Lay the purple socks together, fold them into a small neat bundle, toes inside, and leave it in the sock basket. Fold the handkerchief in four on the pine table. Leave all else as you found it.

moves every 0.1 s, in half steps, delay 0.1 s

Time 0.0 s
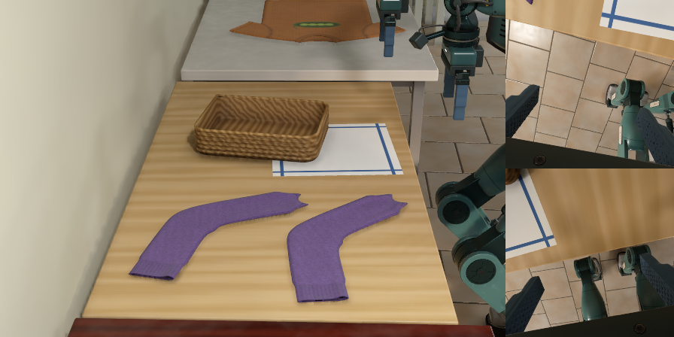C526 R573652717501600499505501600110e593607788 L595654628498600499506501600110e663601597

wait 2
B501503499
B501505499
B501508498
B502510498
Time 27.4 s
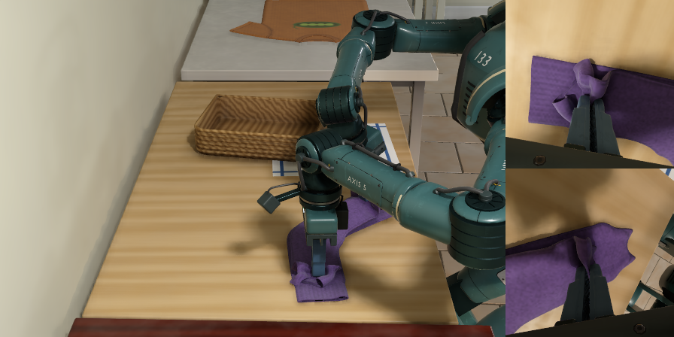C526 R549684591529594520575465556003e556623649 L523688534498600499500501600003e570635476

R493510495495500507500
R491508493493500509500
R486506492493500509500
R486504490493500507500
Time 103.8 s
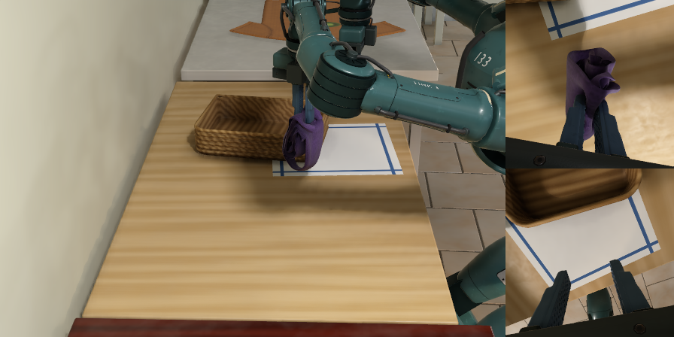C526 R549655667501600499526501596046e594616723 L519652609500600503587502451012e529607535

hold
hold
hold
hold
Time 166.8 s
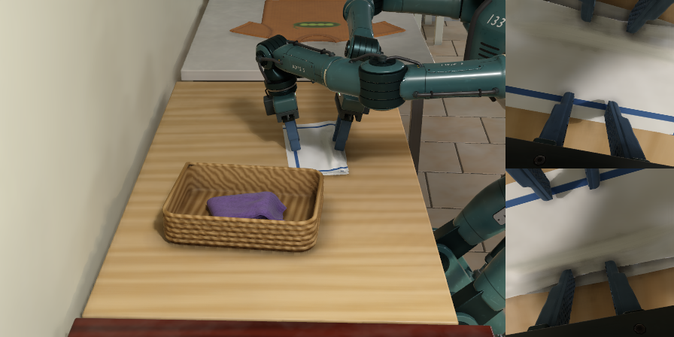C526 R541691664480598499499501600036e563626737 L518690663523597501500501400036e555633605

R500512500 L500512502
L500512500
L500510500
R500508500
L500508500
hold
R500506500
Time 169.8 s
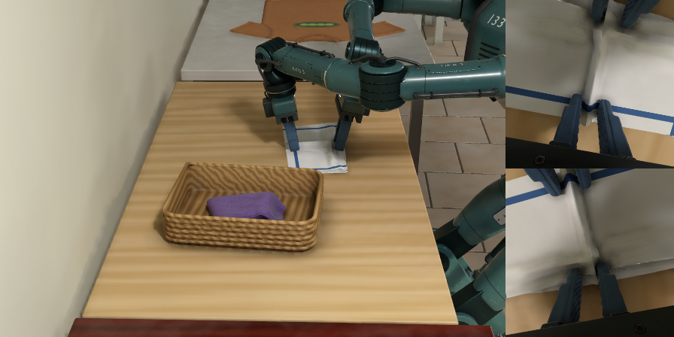C526 R541691664480598498499501600020e563627737 L517691664523597501500501400019e555634606

hold
hold
R500508500502500500496 L502508498500500498496
hold
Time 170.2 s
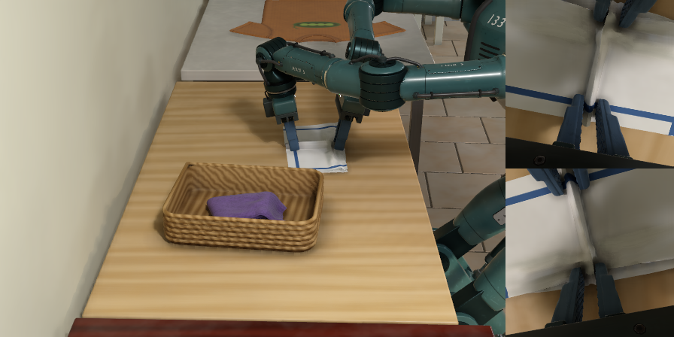C526 R542691664480598498499501600011e563627737 L517691664523597501500501400012e555634606

R500506502500500498500 L500506500
hold
R500506500500500500497 L502508500500500500497
hold
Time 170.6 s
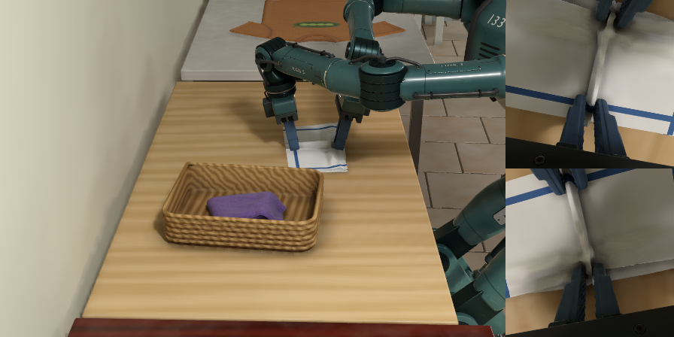C526 R542691664480598498499501600007e563627737 L517691664523597501500501400008e555634606

hold
R500508502
R500508502500500498497 L500508498500500498497
hold
R498506500502500500505 L500506500500500498505
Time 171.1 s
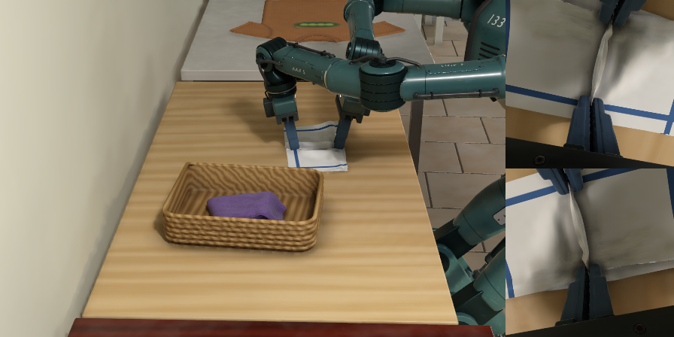C526 R542691664480598498499502600002e563627737 L517691664523597501500502400002e555634606

R500506500502500500500
R500508500500500500495 L500508500500500500495
hold
R500506502
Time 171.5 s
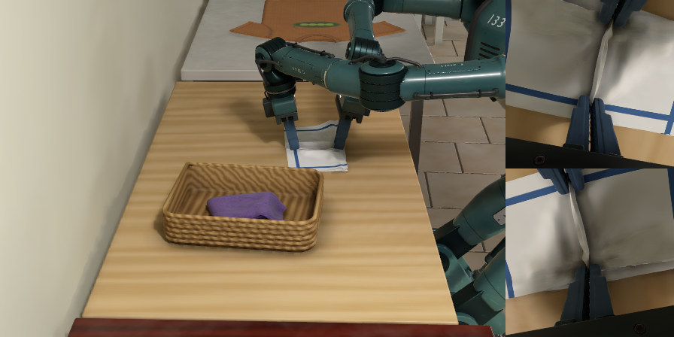C526 R542691664479598498499501600002e563627737 L517691664523597501499502400003e555634606

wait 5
L500504498
R500502500 L500502498
R500496500 L500496498
R500490500 L500488498
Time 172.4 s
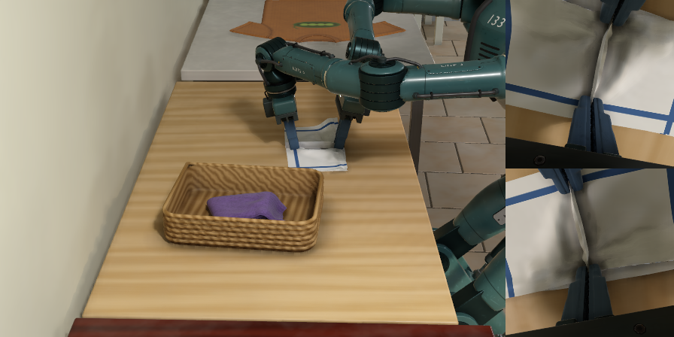C526 R542691664480598498499501600002e563627737 L517691664523597501499502400002e555634606

R500482500 L500482500
R500478502 L500478500
R500478500502500498500 L500478500
R500478500 L500476500
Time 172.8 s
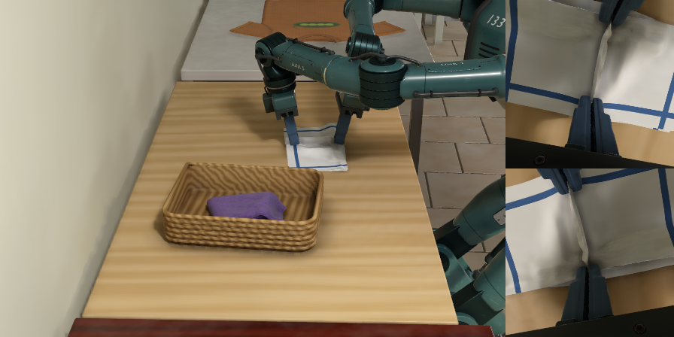C526 R542688664480598498499501600002e563625737 L517687664523597501499501400002e555633606

R500478500 L500476500
R500478500 L500478502
R498478500 L500480500
R498478500 L500478500
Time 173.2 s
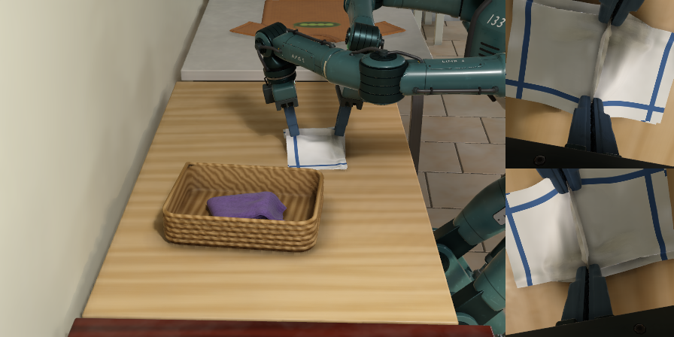C526 R542683664480598499499501600002e563622737 L517682664523597501500502400002e555630606

R500480500 L500478500500498500500
R500480498 L500480500
R500480498 L500482500
R500484500 L500484500
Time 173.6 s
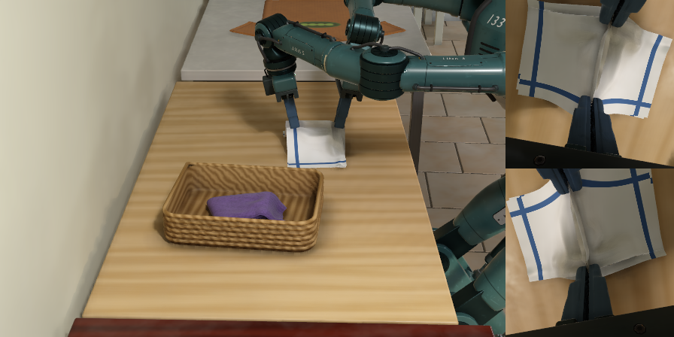C526 R541678664480598499499501600002e564620737 L517677664523597502500502400002e555628606

R500490502 L500490500
R500494500 L500494500
hold
hold
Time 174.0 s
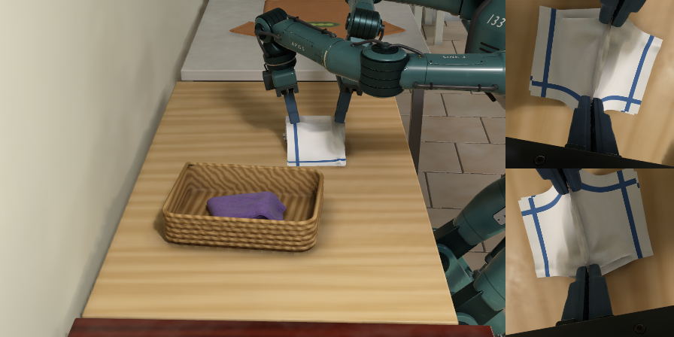C526 R541676664481598499499501600002e564619737 L517675664523597501500501400002e555627606

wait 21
R500498500 L500498500
R500494500 L500494500
R500490500 L500490500
R500488500 L500488500
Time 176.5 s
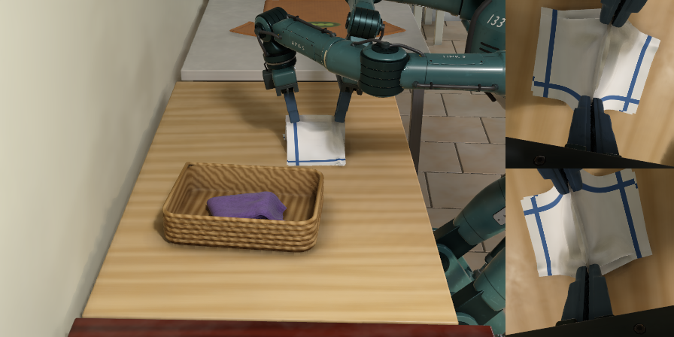C526 R541675664481598499499501600002e564618737 L517674664523597502500501400002e555627606

R500482500 L500482500
R500476500 L500476500
R500472500 L500472500
R500468500 L498470500
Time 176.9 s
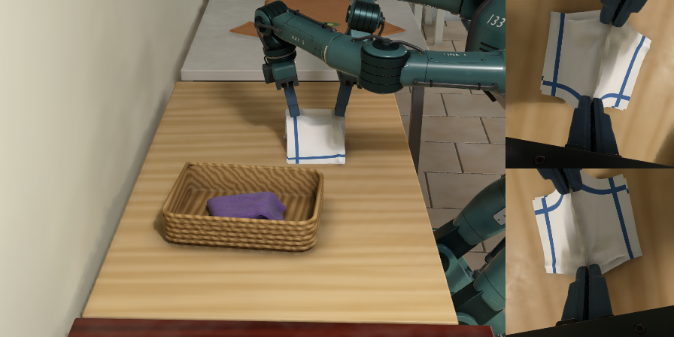C526 R541671664481598499499501600002e564616737 L517670663523597502500501400002e555625606

R500468500 L498468500498502500500
R500470502 L500470502
R500472502 L500472502e505480503
R502474500 L500474502e505480503
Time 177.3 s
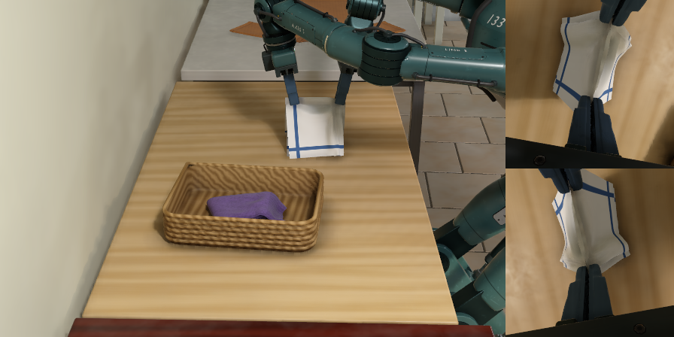C526 R541664664481598499499501600002e565613737 L517664664523597501500501400002e556622608

R504478501 L505478503
R509480507 L509480507
R516480511 L516480511
R523482514 L525482516
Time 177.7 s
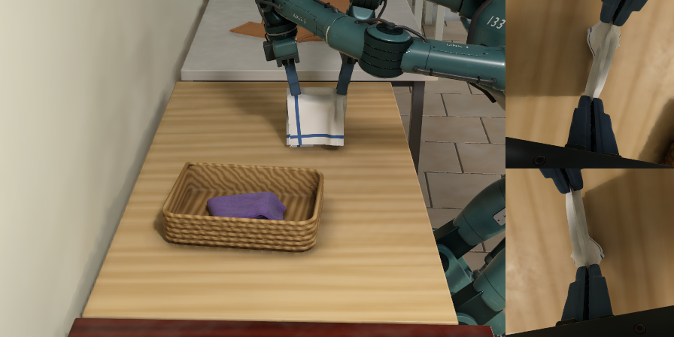C526 R542659664481598499499501600002e566611738 L518659664523597501500501400002e556618608

R529484517 L529484517
R532488519 L529488517e503484495
R530492519 L529492517502500500500e503478493
R529496517 L527498518e505486491
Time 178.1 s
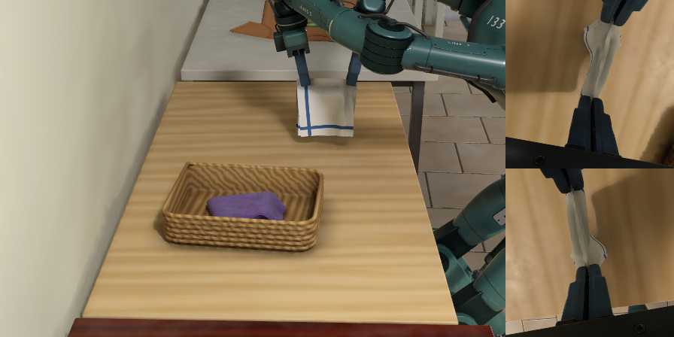C526 R548656668480598499499501600002e567609742 L524655668523597501499501400002e557616608

R527498518502500500500 L527500516504500499500
R525500518504500499500 L525500516
R525500516 L525500518504500499500
R527500516504500499500 L527502518
